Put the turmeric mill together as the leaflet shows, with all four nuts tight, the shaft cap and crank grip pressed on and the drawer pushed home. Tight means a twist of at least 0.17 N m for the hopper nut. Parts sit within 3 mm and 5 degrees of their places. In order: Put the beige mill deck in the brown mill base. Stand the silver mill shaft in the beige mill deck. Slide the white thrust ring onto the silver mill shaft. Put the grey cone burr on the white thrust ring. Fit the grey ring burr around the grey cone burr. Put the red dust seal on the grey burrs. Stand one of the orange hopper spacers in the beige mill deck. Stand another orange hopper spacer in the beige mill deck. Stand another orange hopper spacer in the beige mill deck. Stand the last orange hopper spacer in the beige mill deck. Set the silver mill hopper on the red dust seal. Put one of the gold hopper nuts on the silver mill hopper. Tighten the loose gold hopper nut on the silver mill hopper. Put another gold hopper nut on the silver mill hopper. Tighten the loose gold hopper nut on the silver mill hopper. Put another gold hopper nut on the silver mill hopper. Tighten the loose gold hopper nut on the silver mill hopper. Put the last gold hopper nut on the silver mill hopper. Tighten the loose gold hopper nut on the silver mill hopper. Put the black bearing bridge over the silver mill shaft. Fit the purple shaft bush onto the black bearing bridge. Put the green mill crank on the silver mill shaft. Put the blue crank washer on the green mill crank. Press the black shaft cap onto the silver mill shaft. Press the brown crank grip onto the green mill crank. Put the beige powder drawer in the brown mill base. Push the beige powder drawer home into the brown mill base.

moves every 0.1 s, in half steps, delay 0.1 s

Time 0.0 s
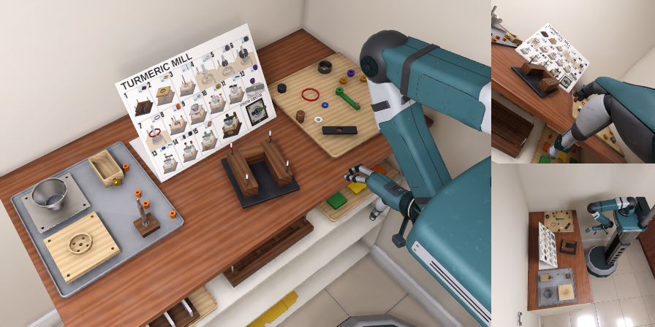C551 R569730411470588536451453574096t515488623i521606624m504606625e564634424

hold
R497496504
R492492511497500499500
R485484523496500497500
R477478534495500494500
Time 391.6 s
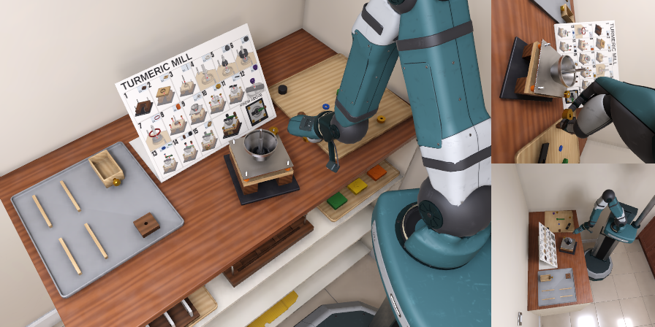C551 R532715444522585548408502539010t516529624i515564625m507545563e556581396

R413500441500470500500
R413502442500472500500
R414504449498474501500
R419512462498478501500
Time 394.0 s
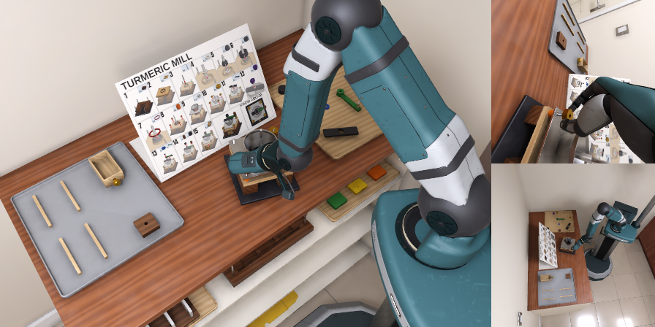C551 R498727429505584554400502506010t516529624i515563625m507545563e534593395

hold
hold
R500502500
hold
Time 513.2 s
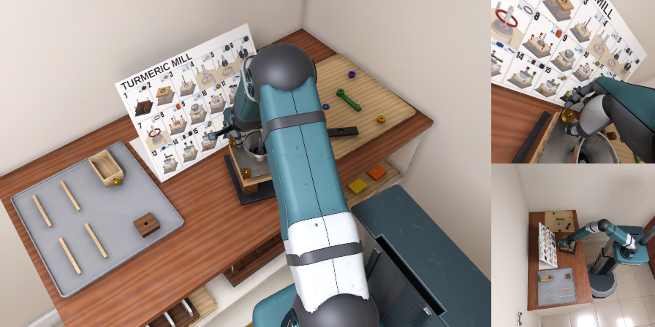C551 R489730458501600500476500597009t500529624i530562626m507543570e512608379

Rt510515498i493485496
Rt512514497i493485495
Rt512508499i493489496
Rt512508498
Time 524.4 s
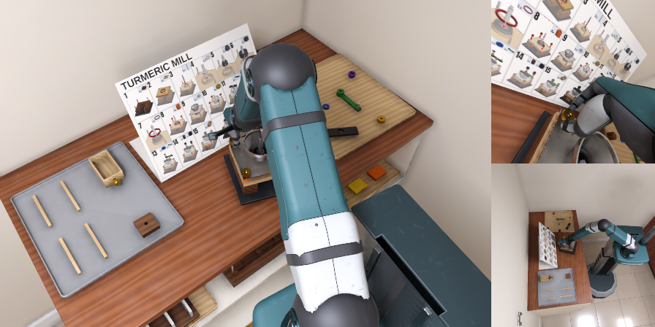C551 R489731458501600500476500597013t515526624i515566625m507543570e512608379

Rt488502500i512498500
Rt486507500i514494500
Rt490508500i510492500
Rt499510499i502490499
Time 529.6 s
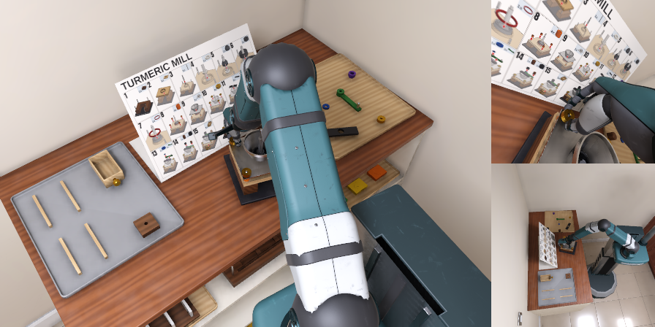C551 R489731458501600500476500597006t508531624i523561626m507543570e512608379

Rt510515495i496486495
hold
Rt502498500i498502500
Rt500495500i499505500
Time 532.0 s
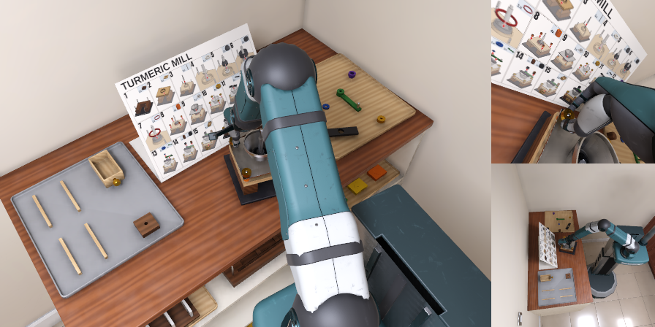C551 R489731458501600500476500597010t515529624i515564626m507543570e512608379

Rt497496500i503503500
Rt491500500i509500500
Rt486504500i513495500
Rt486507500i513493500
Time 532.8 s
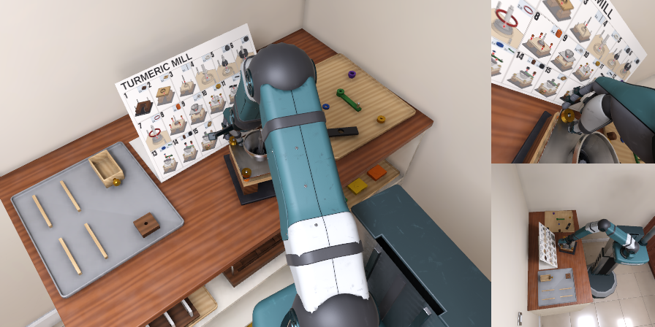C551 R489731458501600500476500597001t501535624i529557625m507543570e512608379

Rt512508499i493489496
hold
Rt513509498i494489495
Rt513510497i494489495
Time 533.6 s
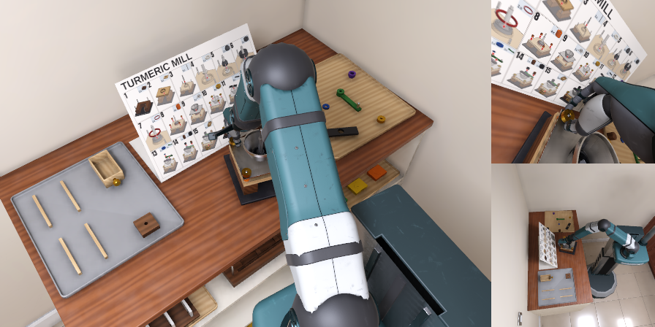C551 R489731458501600500476500597007t509530624i520562626m507543570e512608379

hold
Rt502498500i499502500
Rt500495500i500505500
Rt498495500i502504500
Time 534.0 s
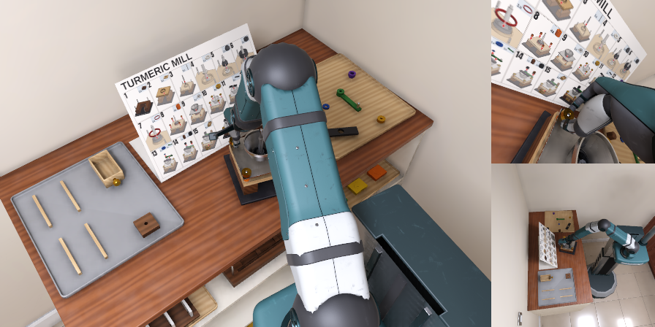C551 R489731458501600500476500597011t515528624i515564626m507543570e512608379

Rt493498500i506502500
Rt488502500i512497500
Rt486507500i514494500
Rt490508499i509492499
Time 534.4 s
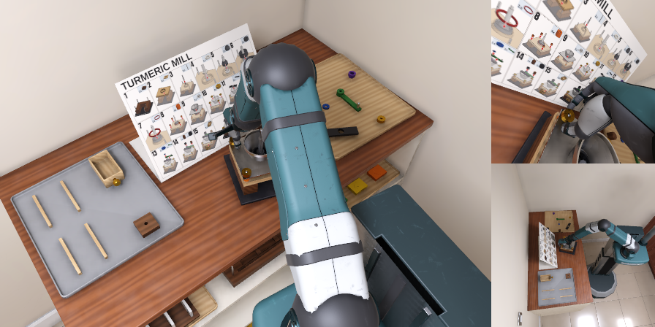C551 R489731458501600500476500597014t506526625i524566626m507543570e512608379

Rt499510499i502491498
Rt508513499i495487497
Rt512515498i492485495
Rt512508499i493489496
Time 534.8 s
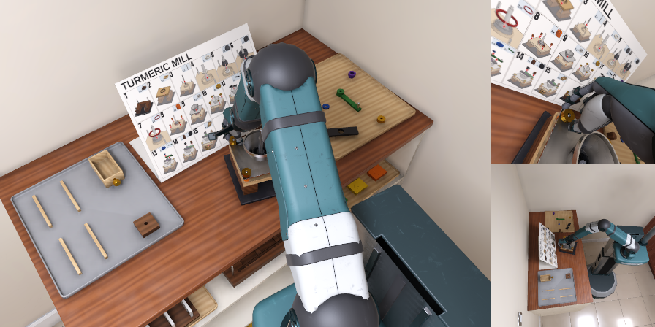C551 R489731458501600500476500597000t502536624i529557625m507543570e512608379

Rt512508499
Rt512509498
Rt512510497i494489495
Rt513511496
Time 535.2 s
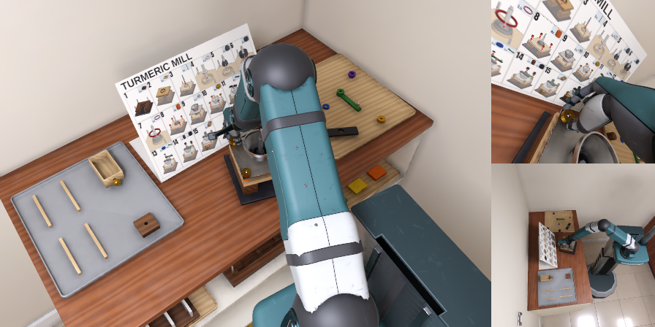C551 R489730458500600500476500597003t505533624i526559626m507543570e512608379

Rt513512496i494488495
Rt512514495i495487494
Ri496486495
Rt509516495
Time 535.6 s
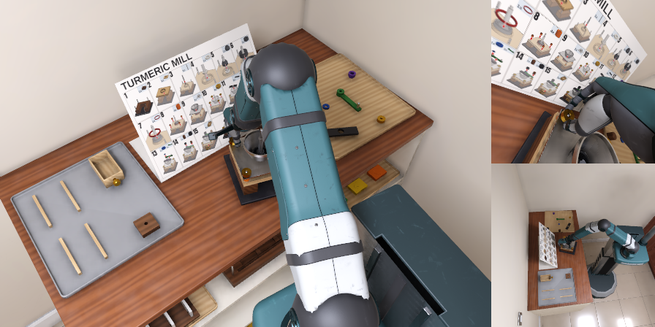C551 R489731458500600500476500597008t512530624i519562626m507543570e512608379

Rt502498500i497501500
Rt501495500i499504500
Ri500505500
Rt496497500i504503500
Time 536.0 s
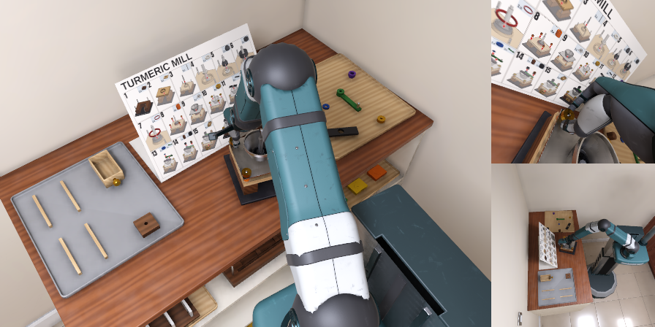C551 R489731458501600500476500597012t515527624i515565626m507543570e512608379

Rt490501500i510499500
Rt485505500i513495500
Rt487507500i512493500
Rt495509499i505492499
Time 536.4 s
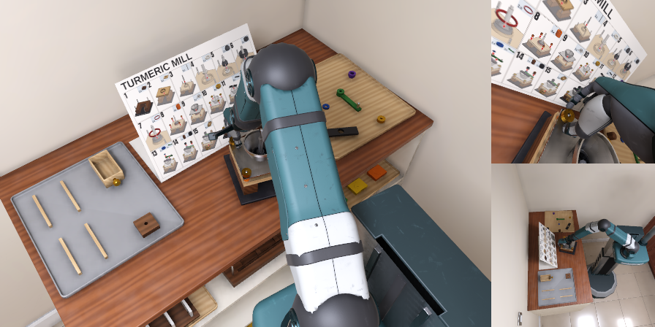C551 R489731458501600500476500597011t503527625i527564626m507543570e512608379

Rt505512499i497488498
Rt511515498i492485496
Rt513509499
Ri494489496
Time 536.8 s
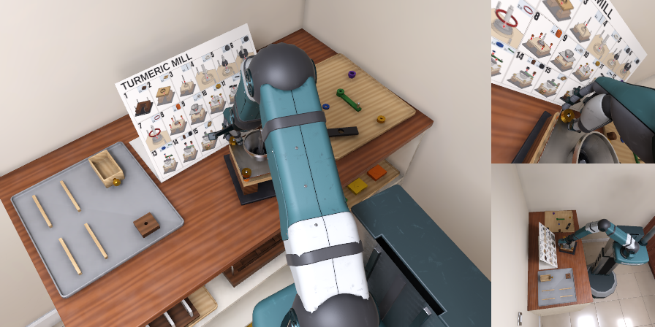C551 R489731458500600500476500597000t502535624i528558626m507543570e512608379

Rt513509498
Ri494488495
Rt513511497i494488494
Rt513512496i493487494
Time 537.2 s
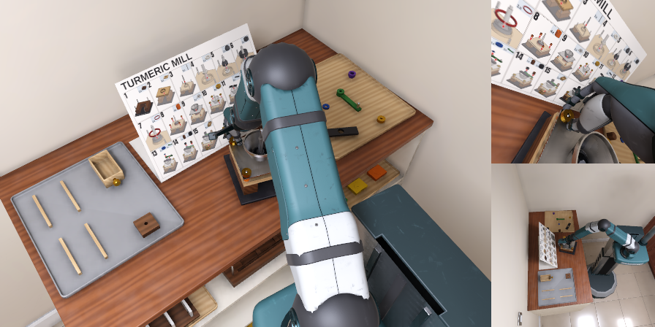C551 R489730459500600500476500597004t504533624i525560626m507543570e512608379

Rt513513495
Rt513514495i496486494
Ri498485495
Rt505499500i497501500
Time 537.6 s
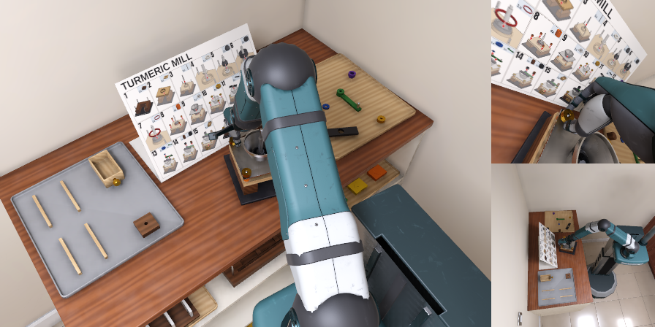C551 R489731459500600500476500597008t511530624i518562626m507543570e512608379

Rt503496500i498503500
Rt502495500i500505500
Rt499496499i502503499
Rt493499500i508501500
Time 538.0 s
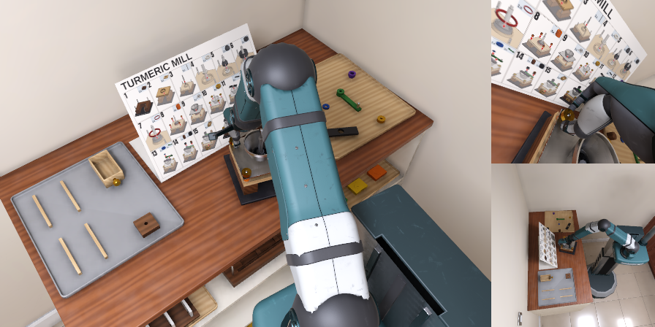C551 R489731458501600500476500597014t515526624i515566626m507543570e512608379

Rt487504500i512496500
Rt485507500i513493500
Rt491508500i508492499
Rt501511499i501490498
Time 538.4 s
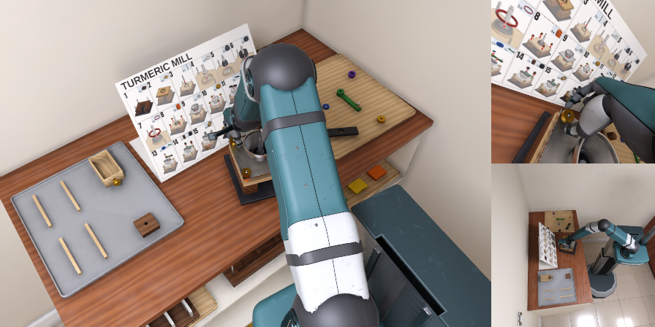C551 R489731458501600500476500597009t501529624i529563626m507543570e512608379

Rt509514499i494486497
Rt512515498i492485496
Rt512508499i493489496
Rt513508499
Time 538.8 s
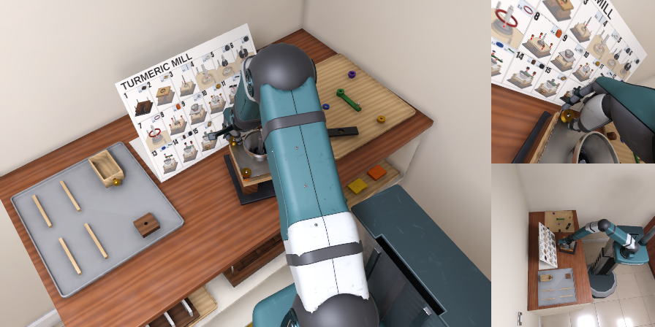C551 R489730458500600500476500597000t502536624i528557626m507543570e512608379

Rt513509498i494489495
Rt513510497i494489495
Rt513511496
Rt512513495i494487494
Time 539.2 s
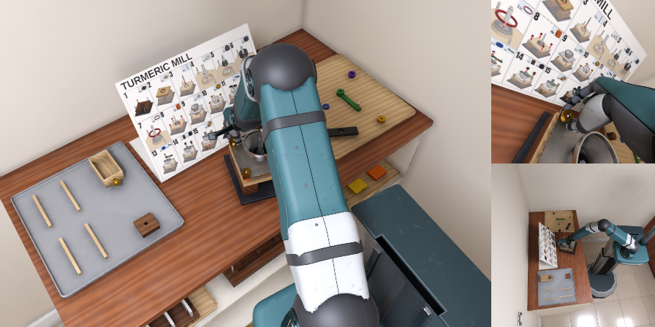C551 R489730458500600500476500597005t507532625i524560626m507543570e512608379

Rt511514495
Rt510515495i496486495
hold
Rt502498500i498502500
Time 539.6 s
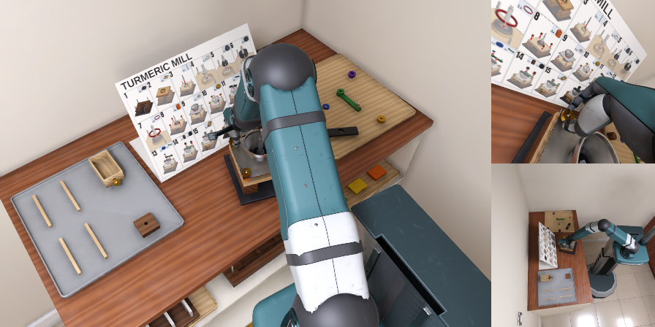C551 R489731458501600500476500597008t514529624i516562626m507543570e512608379

Rt500495500i499505500
Ri501505500
Rt494497500i505502500
Rt489502500i511498500
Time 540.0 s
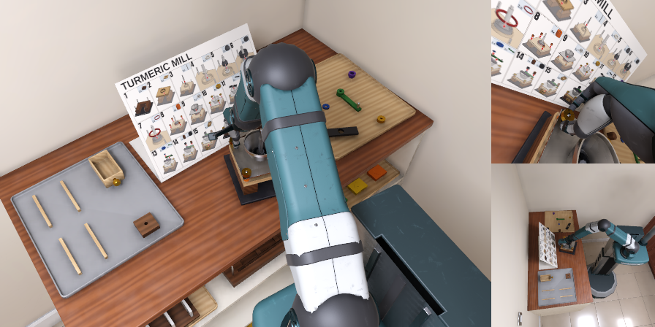C551 R489731458501600500476500597015t514525624i516567626m507543570e512608379

Rt486506500i514494500
Rt489508499i511493499
Rt497509500i504491499
Rt506512499i496488497
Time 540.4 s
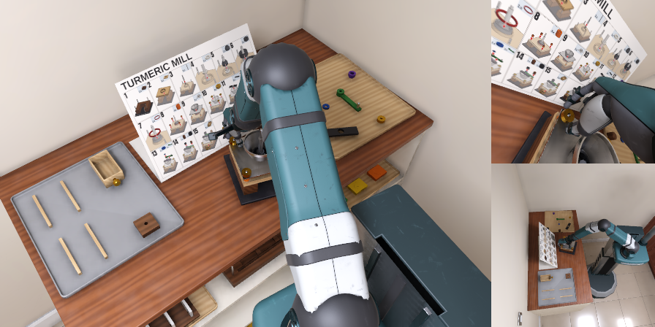C551 R489731458501600500476500597007t500531624i530561625m507543570e512608379

Rt511515498i492485496
Rt513509499i493488496
hold
Rt513508498i494489495
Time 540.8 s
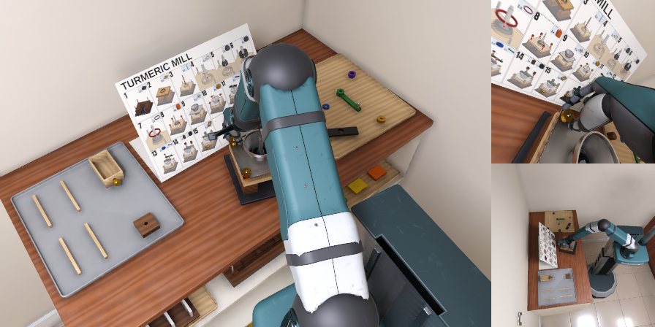C551 R489730458500600500476500597000t503535624i528558626m507543570e512608379

Rt513510497i493489495
Ri493488494
Rt512512496i493487495
Rt512514495
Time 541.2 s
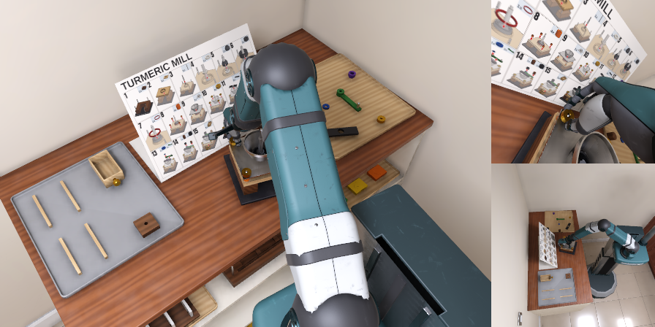C551 R489731458501600500476500597006t508531625i523561626m507543570e512608379

Ri496486495
hold
Rt501499499i497501499
Rt500496499i499504499
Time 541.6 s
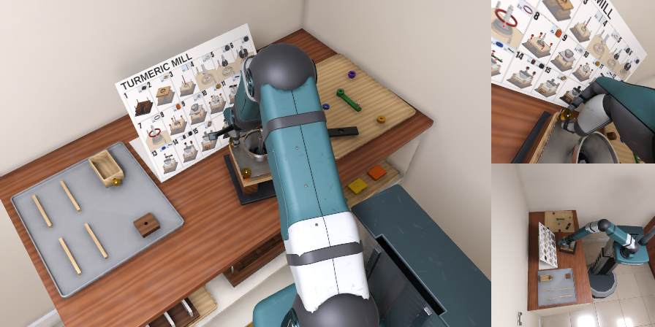C551 R489731458501600500476500597008t515530625i516562626m507543570e512608379

Rt500495500i500505500
Rt497497500i503503500
Rt491500500i508500500
Rt486504500i513496500
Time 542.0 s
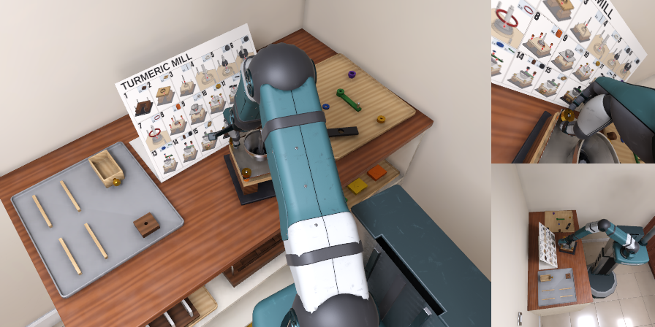C551 R489731458501600500476500597015t513525624i517567625m507543570e512608379

Rt486507500i513493500
Rt493508500i507492500
Rt503511499i499489498
Rt511515498i493485496
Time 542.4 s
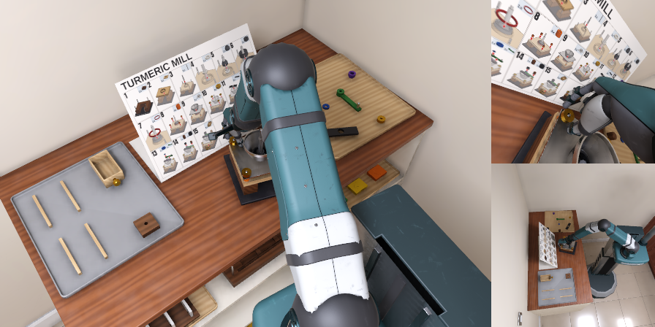C551 R489731458501600500476500597005t499532624i531560626m507543570e512608379

Rt512514498i492485495
Rt512508499i493489496
hold
Rt513509498i494489495
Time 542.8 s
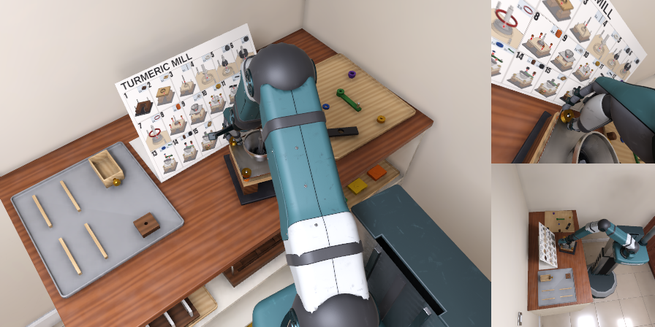C551 R489730458500600500476500597001t503535624i527558626m507543570e512608379

Rt513511497i494489495
Rt513512496i494488494
Rt513513495i494487494
Rt512514495
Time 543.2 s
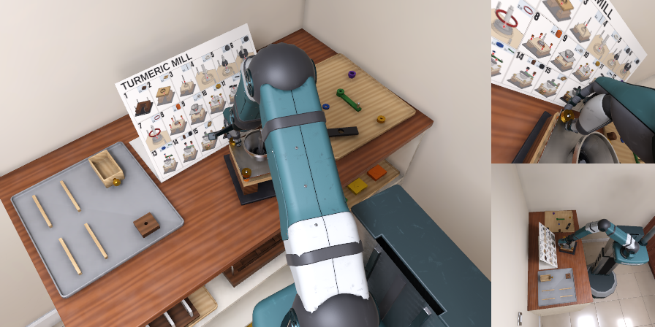C551 R489731458501600500476500597006t507531624i522561626m507543570e512608379

Rt511515495i497486495
Rt510516495
Rt504497500i498503500
Rt503495500i499505500
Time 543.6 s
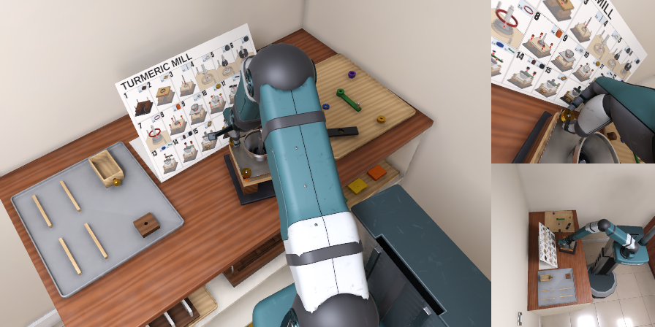C551 R489731458501600500476500597008t513529624i516562626m507543570e512608379

Rt500495500i501505500
Rt494498500i506502500
Rt487502500i511498500
Rt485507500i513494500
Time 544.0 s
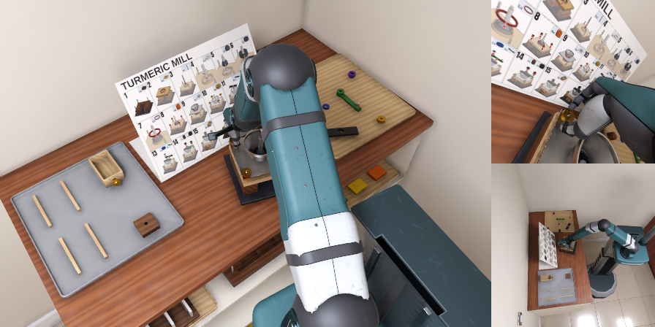C551 R489731458501600500476500597015t511525624i519567626m507543570e512608379

Rt490508500i510492500
Rt499510500i502490499
Rt508513499i495487497
Rt512515498i492485495
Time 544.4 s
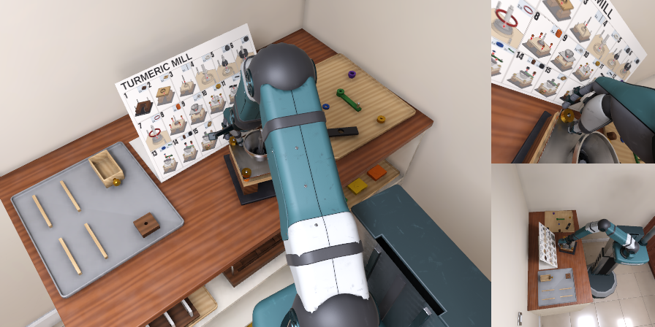C551 R489731458501600500476500597002t500534625i530558625m507543570e512608379

Rt513509499i493489496
Rt512508498
Rt513509497i494489495
Ri494489495
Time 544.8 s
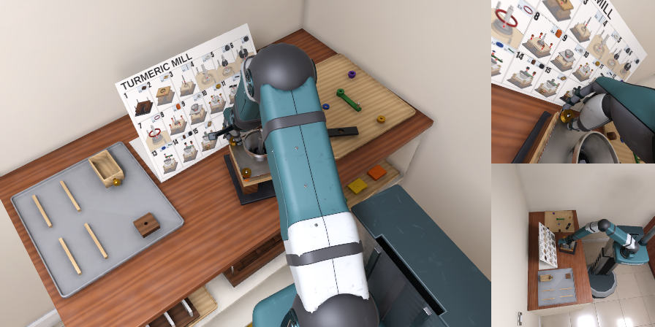C551 R489731458501600500476500597001t503534624i527558626m507543570e512608379

Rt513511497i493489495
R502500499t514512496
Ri495487495
Rt514514495i497486495
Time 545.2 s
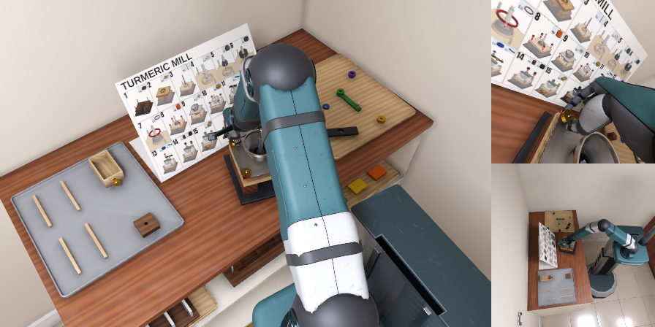C551 R489731458501600500476500597006t506531624i521561626m507543570e512608379

hold
Rt507498500i497502500
Rt506495500i498505500
Rt505495500i499506499
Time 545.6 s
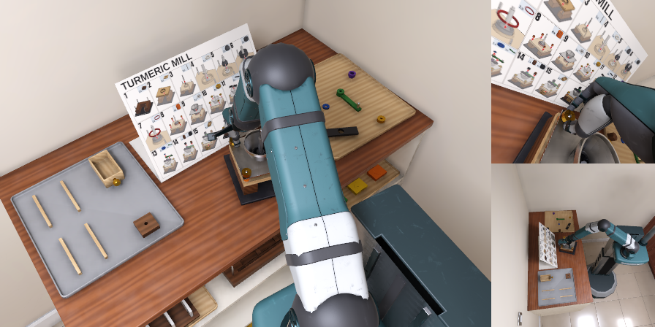C551 R488731458501600500476500597010t511528624i517563626m507543570e512608379

Rt498497500i503503499
Rt490501500i509499500
Rt486505500i513495500
Rt487508500i512493500
